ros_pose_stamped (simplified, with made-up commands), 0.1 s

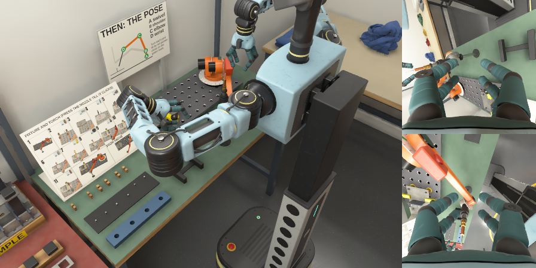R 316 -75 1216, 0 1 -100, -97 -23 -1, 35, tips 19 -26 131, 19 25 131, -19 26 131, -19 -26 131. L 334 249 1130, -31 -67 -67, 23 63 -74, 38, tips 18 27 131, 19 -27 131, -19 -27 131, -19 27 131. Base. Camera -360 886 1987, 48 -52 -70, -74 -68 -1
right_pose: {position: {x: 0.3156, y: -0.0755, z: 1.2163}, orientation: {x: -0.785, y: 0.619, z: 0.002, w: 0.006}}
right_gripper: {position: 0.0350}
right_thumb: {thumb_x: 0.0187, thumb_y: -0.0259, thumb_z: 0.1313}
right_index: {index_x: 0.0186, index_y: 0.0253, index_z: 0.1313}
right_middle: {middle_x: -0.0186, middle_y: 0.0257, middle_z: 0.1313}
right_ring: {ring_x: -0.0186, ring_y: -0.0258, ring_z: 0.1314}
left_pose: {position: {x: 0.3342, y: 0.2490, z: 1.1300}, orientation: {x: -0.173, y: -0.897, z: 0.394, w: 0.098}}
left_gripper: {position: 0.0384}
left_thumb: {thumb_x: 0.0184, thumb_y: 0.0274, thumb_z: 0.1306}
left_index: {index_x: 0.0186, index_y: -0.0272, index_z: 0.1307}
left_middle: {middle_x: -0.0186, middle_y: -0.0271, middle_z: 0.1311}
left_ring: {ring_x: -0.0186, ring_y: 0.0267, ring_z: 0.1312}
base: {forward: 0.0000, left: 0.0000, turn_left: 0.000}

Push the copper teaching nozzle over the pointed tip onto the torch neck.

right_pose: {position: {x: 0.3183, y: -0.1403, z: 1.1869}, orientation: {x: -0.853, y: 0.523, z: 0.000, w: 0.001}}
right_gripper: {position: 0.0347}
right_index: {index_x: 0.0186, index_y: 0.0254, index_z: 0.1312}
right_middle: {middle_x: -0.0186, middle_y: 0.0261, middle_z: 0.1312}
right_ring: {ring_x: -0.0186, ring_y: -0.0260, ring_z: 0.1314}
left_pose: {position: {x: 0.3341, y: 0.2493, z: 1.1299}, orientation: {x: -0.173, y: -0.897, z: 0.394, w: 0.099}}
left_gripper: {position: 0.0385}
left_thumb: {thumb_x: 0.0184, thumb_y: 0.0273, thumb_z: 0.1306}
left_index: {index_x: 0.0186, index_y: -0.0275, index_z: 0.1307}
left_middle: {middle_x: -0.0186, middle_y: -0.0270, middle_z: 0.1311}
left_ring: {ring_x: -0.0186, ring_y: 0.0262, ring_z: 0.1312}
